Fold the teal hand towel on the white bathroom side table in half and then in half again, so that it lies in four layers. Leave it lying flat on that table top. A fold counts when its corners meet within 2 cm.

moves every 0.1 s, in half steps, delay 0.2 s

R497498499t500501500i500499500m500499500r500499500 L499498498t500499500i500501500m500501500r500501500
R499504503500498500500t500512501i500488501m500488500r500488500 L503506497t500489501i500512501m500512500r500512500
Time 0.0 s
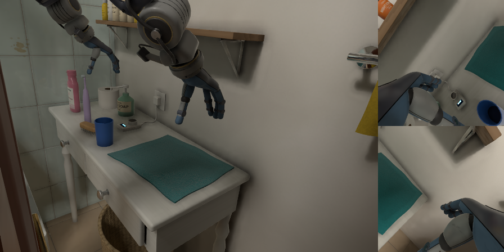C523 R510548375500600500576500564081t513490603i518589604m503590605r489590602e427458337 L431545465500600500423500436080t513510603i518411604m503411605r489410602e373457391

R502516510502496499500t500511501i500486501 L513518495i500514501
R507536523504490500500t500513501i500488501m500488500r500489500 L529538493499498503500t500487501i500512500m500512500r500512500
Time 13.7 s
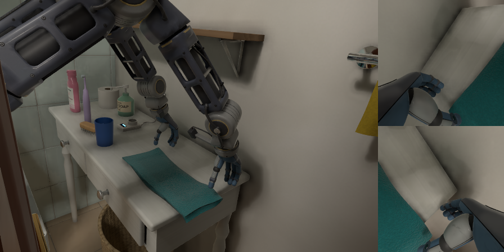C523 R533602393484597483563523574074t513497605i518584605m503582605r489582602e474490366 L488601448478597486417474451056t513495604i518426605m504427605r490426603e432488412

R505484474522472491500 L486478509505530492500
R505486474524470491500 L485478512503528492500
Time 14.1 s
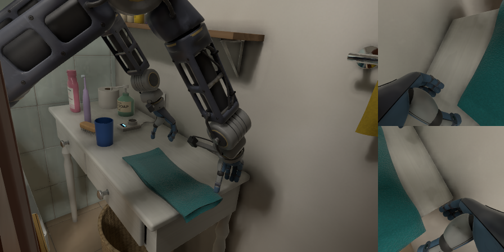C523 R535599389493600497547506588073t513497605i518582605m503582605r489582602e480489347 L485597451481598494407480469055t513495604i517427605m504427605r490426603e422484422

R503490475524470495500 L485476512503528492500e457494538
R502494471524470495500 L485478512502524493500
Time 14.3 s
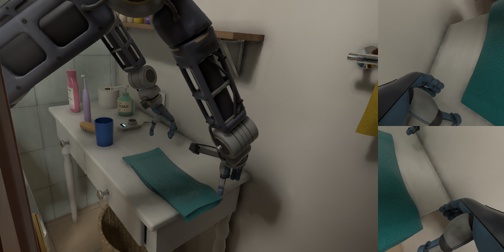C523 R535599387495600503540499592073t513497605i518582605m503582605r489582602e482489343 L484595452483598496405482476055t513495604i517427605m504427605r490426603e420484425

R497502469524470495500 L485482512500518494500
R493510466526472494500 L485484512500514494500
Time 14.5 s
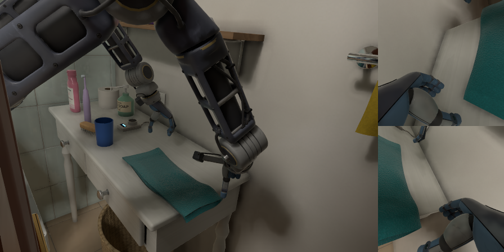C523 R536598384496599512529490595073t513497605i518582605m503582605r489582602e484491338 L483593454485599499402485486055t513495604i517427605m504427605r490426603e415483428

R491514465526472494500 L483486513500512496500
R491514465525472497500 L483486513500510496500
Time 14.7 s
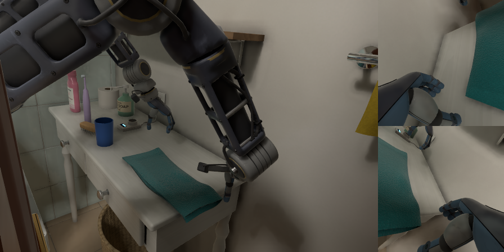C523 R536598382496598520518481596073t513497605i518582605m503582605r489582602e486494333 L482591455488599501401488493055t513495604i517427605m504427605r490426603e411483432

R491514465525472497500 L485486512500510496500
R491516465525470499500 L486484514499510496500
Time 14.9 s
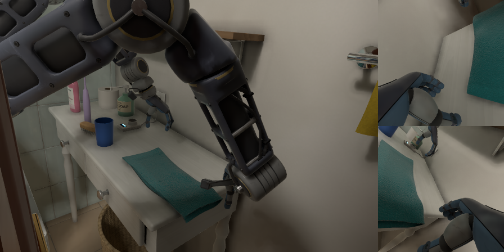C523 R535599378496596529508472596073t513497605i518582605m503582605r489582602e489499327 L480590457490599501401490497055t513495604i517427605m504427605r490426603e407482435

R493516464523470500500 L486484514499510496500
R493516464524472501500 L484486515500510496500
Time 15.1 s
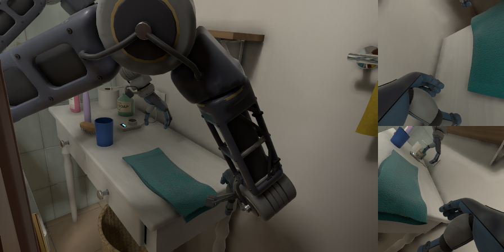C523 R534601374493592539495461592073t513497605i518582605m503582605r489582602e493507321 L479588458492600502400492502055t513495604i517427605m504427605r490426603e403482438

R492514467525472503500 L484486515500510496500
R492516467526472505500 L485486512499512496500
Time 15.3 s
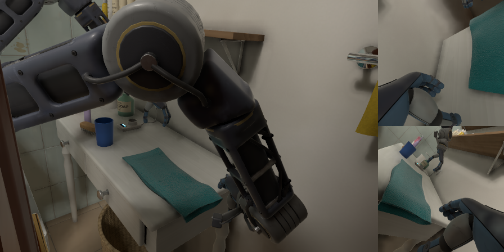C523 R533603371489589544487455588073t513497605i518582605m503582605r489582602e494510319 L478587460493600502400492505055t513495604i517427605m504427605r490426603e402482439

R491518471524472506500 L484484515499512496500
R489520476524472506500 L483484517500512494500
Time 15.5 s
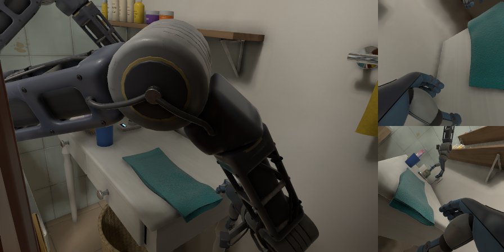C523 R532604367482583552477445580073t513497605i518582605m503582605r489582602e497521315 L476585462495600502401494510055t513495604i517427605m504427605r490426603e397483441

R480526493523472509500 L480486521500514494500
R471534509523472510500 L476488522500516494500
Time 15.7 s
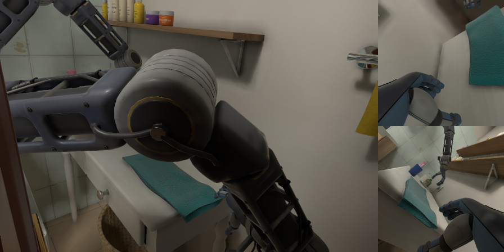C523 R531606364474578557470437572073t513497605i518582605m503582605r489582602e499529314 L474583463496600502401496514055t513495604i517427605m504427605r490426603e394483443

R466538522521474511500e511578530 L474488523499518492500
R465534526519478510500 L477490524497518493500
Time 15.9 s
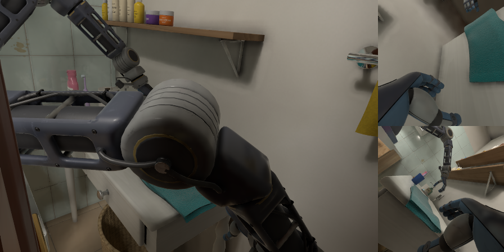C523 R528609364465572560466431563073t513497605i518582605m503582605r489582602e501538315 L472582466499600502402498520055t513495604i517427605m504427605r490426603e391484446

R467522530512484508500 L481492518498512494500
R467510532506490504500 L489494511499506498500
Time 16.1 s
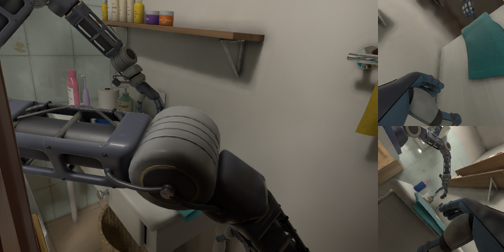C523 R526613366459567562463426556073t513497605i518582605m503582605r489582602e501542317 L471581467501600502403501525055t513495604i517427605m504427605r490426603e388485447

R468502534503496501500 L492496507
R472498532 L493498505
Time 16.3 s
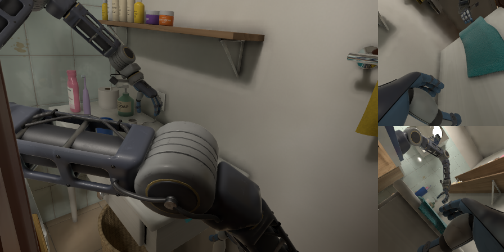C523 R521616370452562562462422549073t513497605i518582605m503582605r489582602e502548320 L469581470504600501405503530055t513495604i517427605m504427605r490426603e385487449

R478496526
R485496516 L496498501
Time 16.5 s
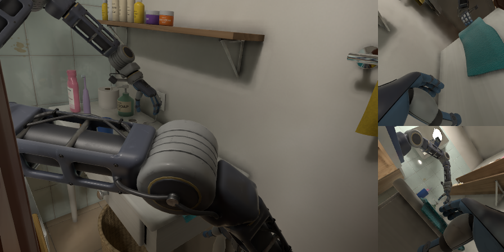C523 R518616374451562562462421548073t513497605i518582605m503582605r489582602e502546321 L468580471503600501405503530055t513495604i517427605m504427605r490426603e385487449

R492496507
R496498501
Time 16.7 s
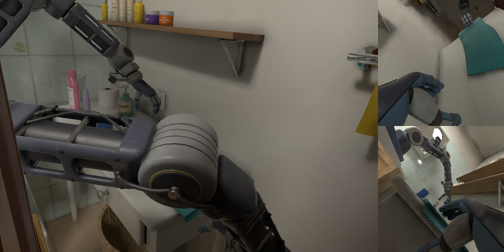C523 R516616376451562562462421548073t513497605i518582605m503582605r489582602e502545322 L468580471503600501405503530055t513495604i517427605m504427605r490426603e385487449

hold
hold
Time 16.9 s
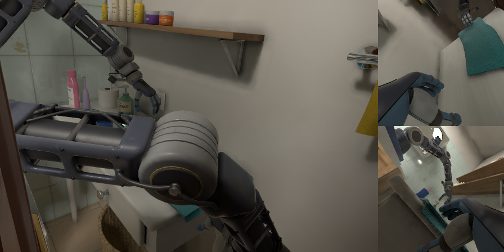C523 R515615377451562562462421548073t513497605i518582605m503582605r489582602e502544322 L468580471503600501405503530055t513495604i517427605m504427605r490426603e385487449

R496496501t500504500i500496500m500494501r500494500
R495496504
R492494507t500504500i500496500m500495500r500494500
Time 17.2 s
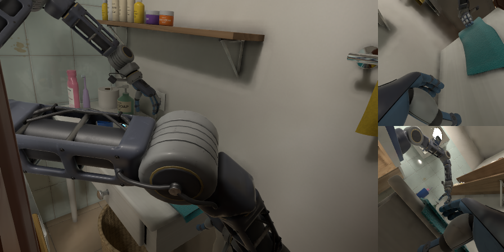C523 R515616377451562562462421549072t513497605i518582605m503582605r489582602e502544322 L468580471503600501405503530055t513495604i517427605m504427605r490426603e385487449

R489496511t500504500i500496500m500495500r500494500
R489496511t500504500i500496500m500495500r500494500
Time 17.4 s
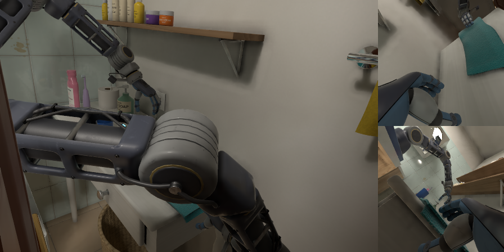C523 R515615377452562562462421549066t513500605i518579606m503578606r489578602e502544322 L468580471503600501405503530055t513495604i517427605m504427605r490426603e385487449

R490496508t500504500i500496500m500495500r500494500
R493494505t500504500i500496500m500495500r500495500
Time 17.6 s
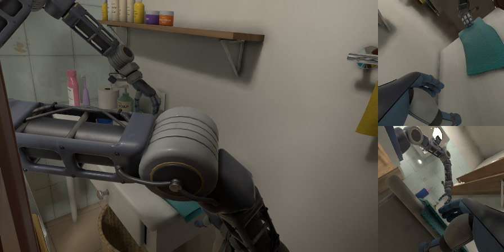C523 R514615378451562562462421549062t513501605i518577606m503576605r490575602e502543322 L468580471503600501405503530055t513495604i517427605m504427605r490426603e385487449

R495492504t500504500i500496500m500495500r500495500
R496492501t500504500i500496500m500495500r500495500
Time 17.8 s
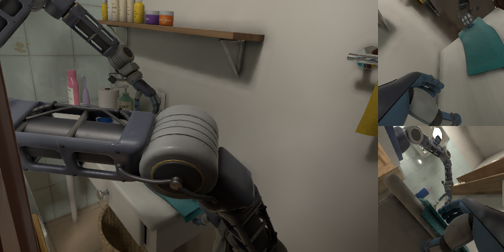C523 R513615380451562562462421549055t513504605i518574605m503572606r490570602e502542323 L468580471503600501405503530055t513495604i517427605m504427605r490426603e385487449

R498492501t500504500i500496500m500495500r500495500
R501492497t500504500i500495500m500494500r500495500
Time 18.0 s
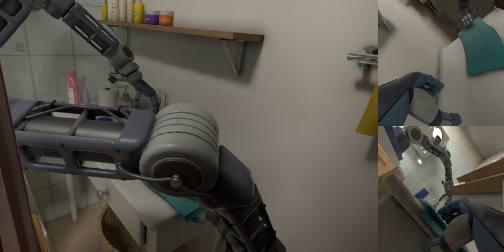C523 R513614380451562562462421549050t513507605i518571605m503568606r490567602e502541323 L468580471503600501405503530055t513495604i517427605m504427605r490426603e385487449

R500490496t500504500i500495500m500494500r500495500
R502490495t500504500i500495500m500494500r500496500
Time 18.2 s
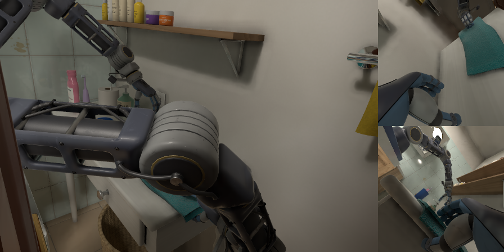C523 R513613380452562562462421549046t513509605i518569605m503565606r490564602e502541323 L468580471503600501405503530055t513495604i517427605m504427605r490426603e385487449

R502492495t500504500i500495500m500494500r500496500
R502492495t500505500i500495500m500494500r500496500
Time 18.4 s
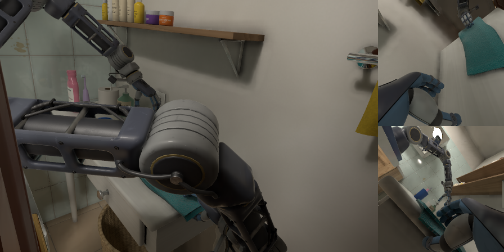C523 R513613380452562562462421549041t513511605i518566606m503562606r490562602e502540322 L468580471503600501405503530055t513495604i517427605m504427605r490426603e385487449

R500492496t500505500i500494500m500494500r500496500
R500492496t500505500i500494500m500494500r500496500
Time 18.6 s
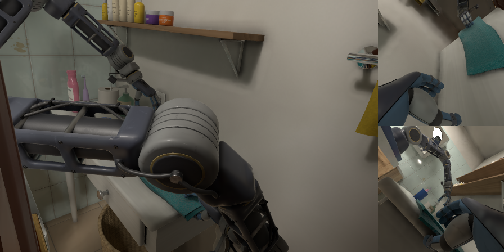C523 R513612379452562562462421549036t513513605i518563606m503559606r490559602e502540322 L468580471503600501405503530055t513495604i517427605m504427605r490426603e385487449

R502492495t500505500i500494500m500494500r500496500
R502494495t500506500i500494500m500494500r500496500
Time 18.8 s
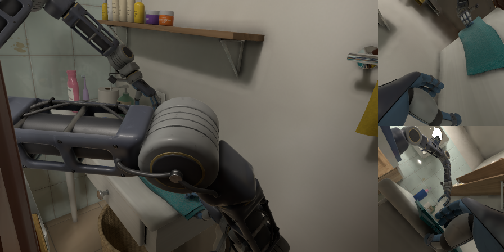C523 R514611379451562562462421549028t513516605i518559606m503554606r490556602e502539322 L468580471503600501405503530055t513495604i517427605m504427605r490426603e385487449

R503494497t500506500i500494500m500494500r500496500
R503494497t500506500i500494500m500494500r500496500
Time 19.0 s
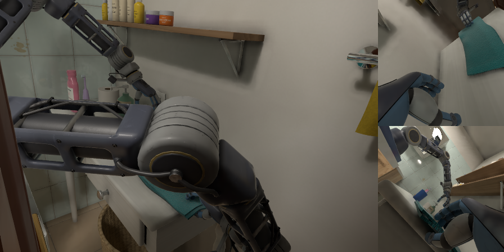C523 R514611378451562562462421549021t513519605i518555606m503551606r490554602e502539322 L468580471503600501405503530055t513495604i517427605m504427605r490426603e385487449

R501494497t500506500i500494500m500494500r500496500
R500496496t500506500i500494500m500493499r500496500
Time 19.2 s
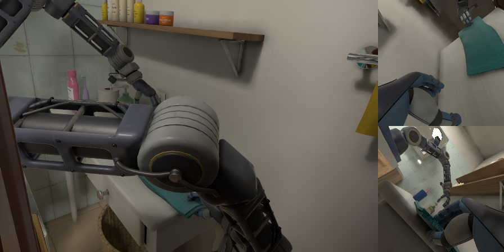C523 R514610378451562562462421549014t513523605i518552606m503547606r490551602e502539322 L468580471503600501405503530055t513495604i517427605m504427605r490426603e385487449

R500496496t500507500i500493500m500492499r500496500
R502498495t500508499i500493499r500496500
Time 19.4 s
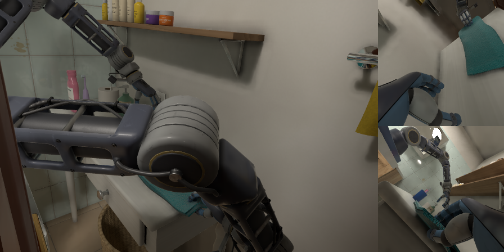C523 R515610378451562562462421549009t513525605i518548606m503545607r490549602e502539321 L468580471503600501405503530055t513495604i517427605m504427605r490426603e385487449

Ri500492498m501496498r500495500
Rt501511497i499494498m501493496r500492500
